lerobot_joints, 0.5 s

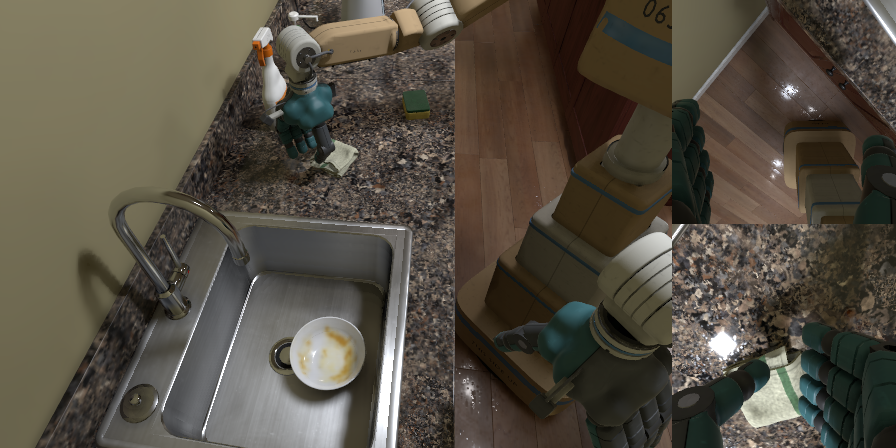R joints 35 37 61 -148 100 -98, 579 -495 932, -1 -3 -100, 1 -100 3, 31, tips 0 -28 180, 43 28 183, 14 28 183, -14 28 183, -43 28 183. L joints 53 15 64 18 -115 99, 651 242 1036, 0 0 -100, 0 -100 0, 156, tips 0 97 180, 43 -93 183, 14 -93 183, -14 -93 183, -43 -93 183. Torso joints 630. Camera 974 258 1650, -32 -56 -77, -81 58 -8
{"right_j1.pos": 35.5, "right_j2.pos": 37.1, "right_j3.pos": 61.3, "right_j4.pos": -148.1, "right_j5.pos": 100.2, "right_j6.pos": -97.7, "right_grip.pos": 20, "right_thumb_x.pos": 0.0, "right_thumb_y.pos": -28.2, "right_thumb_z.pos": 179.5, "right_index_x.pos": 42.7, "right_index_y.pos": 28.1, "right_index_z.pos": 183.3, "right_middle_x.pos": 14.2, "right_middle_y.pos": 28.1, "right_middle_z.pos": 183.3, "right_ring_x.pos": -14.2, "right_ring_y.pos": 28.1, "right_ring_z.pos": 183.3, "right_little_x.pos": -42.7, "right_little_y.pos": 28.1, "right_little_z.pos": 183.3, "left_j1.pos": 52.6, "left_j2.pos": 15.2, "left_j3.pos": 64.4, "left_j4.pos": 17.6, "left_j5.pos": -114.9, "left_j6.pos": 99.4, "left_grip.pos": 100, "left_thumb_x.pos": 0.0, "left_thumb_y.pos": 96.6, "left_thumb_z.pos": 180.2, "left_index_x.pos": 42.7, "left_index_y.pos": -93.4, "left_index_z.pos": 183.4, "left_middle_x.pos": 14.2, "left_middle_y.pos": -93.4, "left_middle_z.pos": 183.4, "left_ring_x.pos": -14.2, "left_ring_y.pos": -93.4, "left_ring_z.pos": 183.4, "left_little_x.pos": -42.7, "left_little_y.pos": -93.4, "left_little_z.pos": 183.4, "t1.pos": 629.6}

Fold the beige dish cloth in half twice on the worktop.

{"right_j1.pos": 36.6, "right_j2.pos": 37.2, "right_j3.pos": 58.8, "right_j4.pos": -147.9, "right_j5.pos": 98.3, "right_j6.pos": -115.4, "right_grip.pos": 19, "right_thumb_x.pos": 0.0, "right_thumb_y.pos": -29.4, "right_thumb_z.pos": 180.1, "right_index_x.pos": 42.7, "right_index_y.pos": 28.3, "right_index_z.pos": 183.3, "right_middle_x.pos": 14.2, "right_middle_y.pos": 28.3, "right_middle_z.pos": 183.3, "right_ring_x.pos": -14.2, "right_ring_y.pos": 28.3, "right_ring_z.pos": 183.3, "right_little_x.pos": -42.7, "right_little_y.pos": 28.3, "right_little_z.pos": 183.3, "left_j1.pos": 52.6, "left_j2.pos": 15.2, "left_j3.pos": 64.4, "left_j4.pos": 17.7, "left_j5.pos": -115.0, "left_j6.pos": 99.4, "left_grip.pos": 100, "left_thumb_x.pos": 0.0, "left_thumb_y.pos": 96.6, "left_thumb_z.pos": 180.2, "left_index_x.pos": 42.7, "left_index_y.pos": -93.4, "left_index_z.pos": 183.4, "left_middle_x.pos": 14.2, "left_middle_y.pos": -93.4, "left_middle_z.pos": 183.4, "left_ring_x.pos": -14.2, "left_ring_y.pos": -93.4, "left_ring_z.pos": 183.4, "left_little_x.pos": -42.7, "left_little_y.pos": -93.4, "left_little_z.pos": 183.4, "t1.pos": 629.6}
